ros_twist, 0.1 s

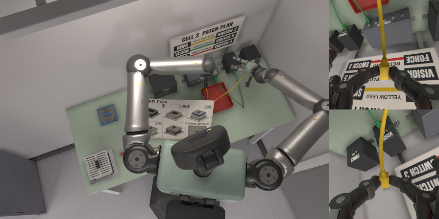R 715 -231 236, 64 15 -75, 1 98 21, 8, tips 0 -13 145, 23 78 145, 0 13 146, -23 86 142. L 619 8 325, 49 -2 -87, -7 100 -7, 8, tips 0 14 144, 23 -77 145, 0 -11 146, -23 -78 146. Base. Camera -82 80 1620, 32 8 -94, 14 -99 -3

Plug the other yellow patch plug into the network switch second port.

right_twist: {linear: {x: -0.019, y: 0.061, z: 0.003}, angular: {x: -0.21, y: 0.15, z: 0.47}}
right_gripper: {position: 0.000}
right_thumb: {thumb_x: 0.000, thumb_y: 0.000, thumb_z: 0.000}
right_index: {index_x: 0.000, index_y: 0.000, index_z: 0.000}
right_middle: {middle_x: 0.000, middle_y: 0.000, middle_z: 0.000}
right_ring: {ring_x: 0.000, ring_y: 0.000, ring_z: 0.000}
left_twist: {linear: {x: -0.017, y: 0.015, z: -0.229}, angular: {x: -0.08, y: 0.59, z: 0.24}}
left_gripper: {position: 0.000}
left_thumb: {thumb_x: 0.000, thumb_y: 0.055, thumb_z: 0.030}
left_index: {index_x: 0.000, index_y: 0.016, index_z: 0.011}
left_middle: {middle_x: 0.000, middle_y: -0.075, middle_z: 0.055}
left_ring: {ring_x: 0.000, ring_y: 0.000, ring_z: 0.000}
cmd_vel: {linear: {x: 0.000, y: 0.000}, angular: {z: 0.00}}
